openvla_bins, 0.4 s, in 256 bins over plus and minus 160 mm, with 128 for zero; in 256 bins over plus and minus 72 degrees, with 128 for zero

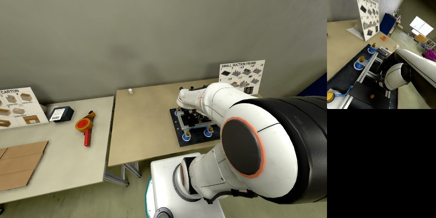R 249 45 764, 4 53 84, 98 -19 8, 9, tips 21 50 177, 34 82 177, 9 78 177, -15 61 80, -31 59 73. Base. Camera 725, 0 -63 -78

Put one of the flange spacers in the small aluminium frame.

132 110 108 127 125 126 32 128 123 129 128 132 129 128 133 128 128 128 129 128 128 128 128 128 128
